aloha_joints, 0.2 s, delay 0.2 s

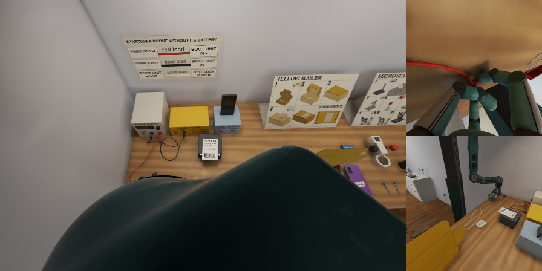R joints -9 -9 96 2 -81 163, 256 8 -2, -49 -25 -83, -75 -37 55, 25, tips 0 29 106, 14 8 137, -14 8 137. Torso joints 745. Base. Head -42 62. Camera 78 -43 861, 35 -31 -88, -67 -74 0
[-0.163, -0.159, 1.683, 0.032, -1.413, 2.843, 0.17, 0.000, 0.029, 0.106, 0.014, 0.008, 0.137, -0.014, 0.008, 0.137, 0.745, 0.000, 0.000, 0.000, -0.732, 1.081]

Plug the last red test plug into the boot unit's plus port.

[-0.163, -0.159, 1.679, 0.032, -1.410, 2.842, 0.05, 0.000, 0.028, 0.103, 0.002, 0.002, 0.129, -0.005, 0.003, 0.129, 0.745, 0.000, 0.000, 0.000, -0.729, 1.081]
